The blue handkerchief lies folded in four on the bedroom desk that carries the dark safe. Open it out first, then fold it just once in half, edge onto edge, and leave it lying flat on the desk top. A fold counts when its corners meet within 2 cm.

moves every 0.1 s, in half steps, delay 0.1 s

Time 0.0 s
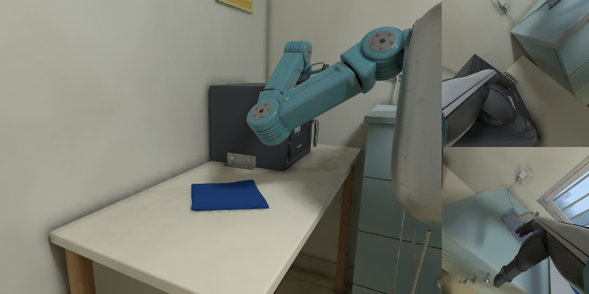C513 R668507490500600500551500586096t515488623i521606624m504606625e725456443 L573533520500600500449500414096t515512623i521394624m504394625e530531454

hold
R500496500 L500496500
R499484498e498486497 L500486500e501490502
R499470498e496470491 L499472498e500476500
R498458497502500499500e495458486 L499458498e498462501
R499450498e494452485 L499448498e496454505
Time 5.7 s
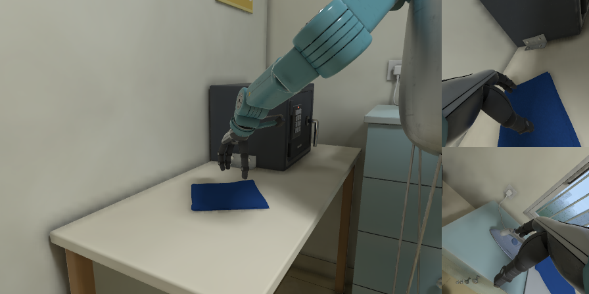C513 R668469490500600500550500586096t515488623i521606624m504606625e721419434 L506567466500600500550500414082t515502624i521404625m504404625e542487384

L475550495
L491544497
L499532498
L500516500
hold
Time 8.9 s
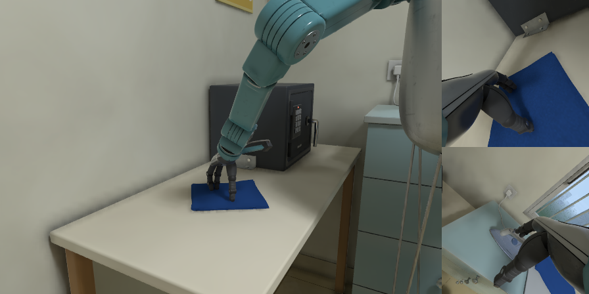C513 R668469489500600500551500586096t515488623i521606624m504606625e721419434 L500581464499600500550500413082t515502624i521404625m504404625e529482396

L539504512499472498500m500499501
L552504516499464498500
L555504513499462498500
L553504515499462498500m501502501e553554488
L553504515499462498500m501503501
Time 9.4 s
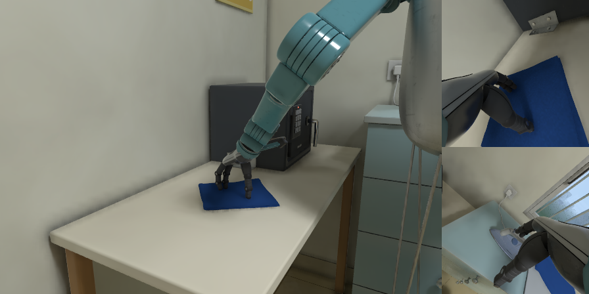C513 R668469489500600500551500586096t515488623i521606624m504606625e721419434 L510581467499600500571501429084t515502624i521404625m504401625e538491391

L553504515499462498500m501504500
L553504515498462497500
L553504515498462497500m500505500e541546518
L553504515499462498500e528538524
L552504513499462498500e522534529
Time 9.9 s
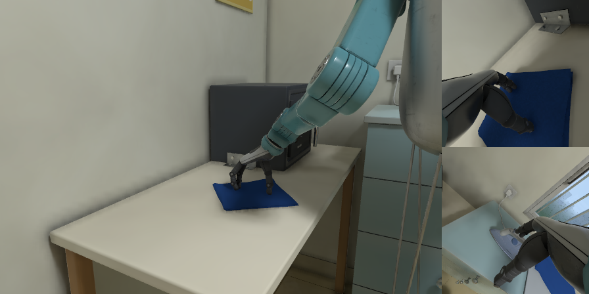C513 R668469490500600500551500586096t515488623i521606624m504606625e721419434 L523581471500600500590500456083t515502624i521404625m504403625e551504392

L552504513499462498500e520534533
L553504515499462498500e517534536
L551500514499464498500e511530538
L536478510499474498500e485508527
L515458504499488498500m500502501e458484516
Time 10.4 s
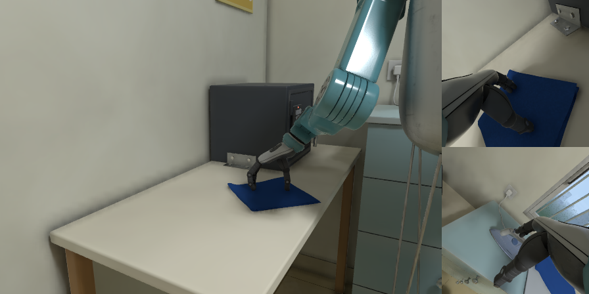C513 R668469490500600500550500586096t515488623i521606624m504606625e721419434 L536581474500600500599500487082t515502624i521404625m504405625e556512400

L503466501499496498500m500499500e464482508
L502486499m500498500e483492504
hold
hold
hold
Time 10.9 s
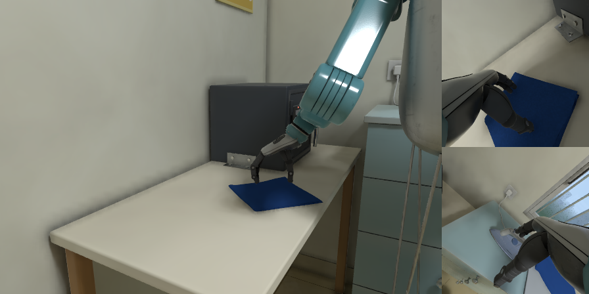C513 R668469490500600500551500586096t515488623i521606624m504606625e721419434 L537575475501600500600499491082t515502624i521404625m504404626e550510402

L534488511500498500500t500494500i500507500m500505500e491502518
L568474522500496500500t500489500i500513500m500511500e499516534
L586468526501496502500t500488500i500513500m500511500e520530540
L582472524500496500500t500489500i500513500m500512500e533536538
L552480516500496500500t500489500i500513500m500512500
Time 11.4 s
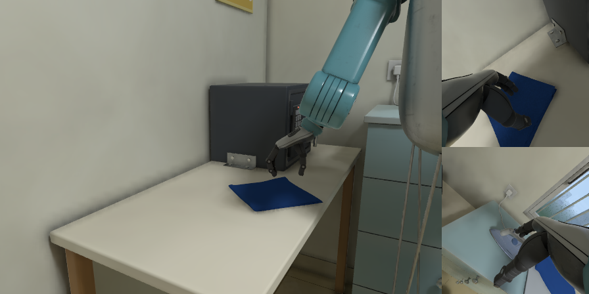C513 R668469490500600500550500586096t515488623i521606624m504606625e721419434 L550570479500600500600500493060t515491624i521417625m504415626e551513406

L519492507t500490500i500512500m500512500
Lt500491500i500512500m500513499
Lt500491500i500504500m500511500
Lt500490500i500504500m500506500
Lt501500500i500501500m500500499
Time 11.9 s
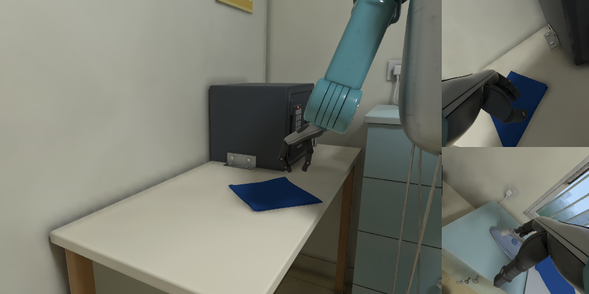C513 R668469490500600500550500586096t515488623i521606624m504606625e721419434 L554569480500600500600500494028t515477625i521433625m504434626e555516410

Lt501490497i499510498m500504498
L499502498500502500500t500502500i500497500m500497500
L485506488498514501500t500508501i500490501m500491501
L470508477498526501500t500516501i500482501m500484501
L459510472501532502500t500518500i500482500m500483500
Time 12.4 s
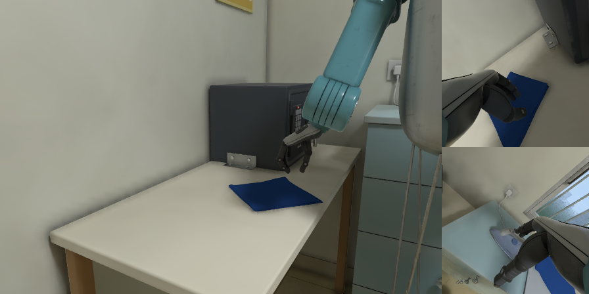C513 R668469490500600500550500586096t515488623i521606624m504606625e721419434 L552569478500600499599500488033t515477625i521430626m504429625e553515408

L458512470503534501500
L460512469501534502500t500507500m500494500
L461510471500534500500e450432466
L459510472500534500500
L459512472500534500500
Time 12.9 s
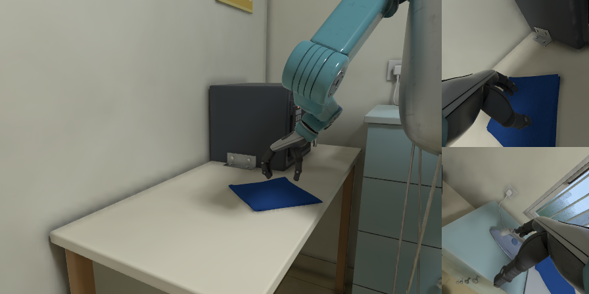C513 R668469490500600500551500586096t515488623i521606624m504606625e721419434 L542572471499600500591501459062t515492625i521415625m504415625e541500397

L466518475501528502500
L474524479501522502500
L487532487500512500500
L494536495
L500526500
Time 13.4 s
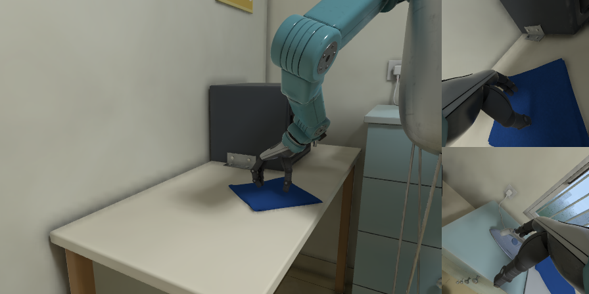C513 R668469490500600500550500586096t515488623i521606624m504606625e721419434 L535578466498600500581502442062t515492625i521415625m504415625e536490393

Le499504506
hold
hold
hold
L500502500
L500504500
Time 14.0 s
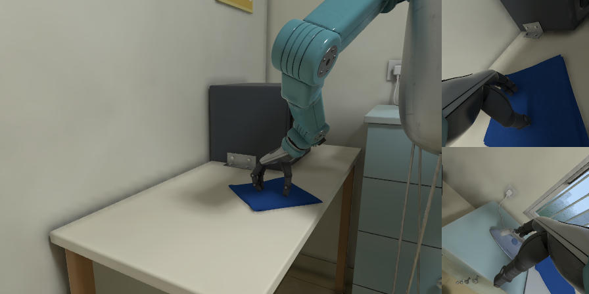C513 R668469490500600500550500586096t515488623i521606624m504606625e721419434 L535581466498600500582502442062t515492625i521415625m504415625e536491394

L500504500
L500504500
L500506500
hold
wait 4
L501504504501484502500
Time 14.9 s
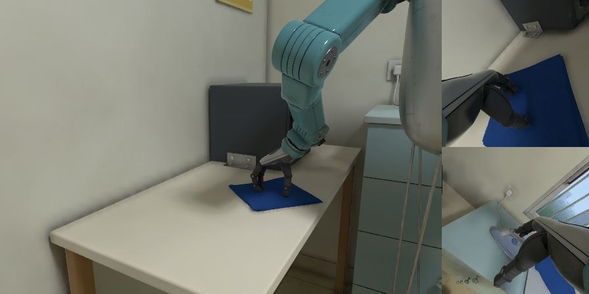C513 R668469489500600500550500586096t515488623i521606624m504606625e721419434 L535581466499600500582501442062t515492624i521415625m504415625e536492395

L502506511501468502500t501499500
L503506515502460499500
L501506516500460500500
L501506516500460500500m500499500e530546523
L503506515500460500500t503499500e530544526
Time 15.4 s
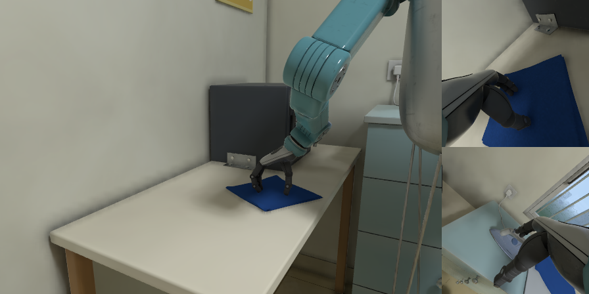C513 R668469489500600500551500586096t515488623i521606624m504606625e721419434 L536581469499600500593501463062t514492624i521415625m504415625e542500396

L503506515500458500500e532544526
L503506515500458500500t503499500e522538536
L503506515500458500500e509530542
L502506513500462500500e511528538
L501506509500476500500
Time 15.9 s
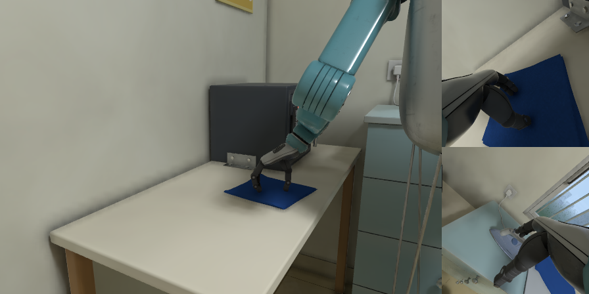C513 R668469489500600500550500586096t515488623i521606624m504606625e721419434 L536581473499600501600501499062t515492624i521415625m504414625e547509404

hold
hold
Li500500501m500501501
hold
L504492502500498500500
L508468502499498498500
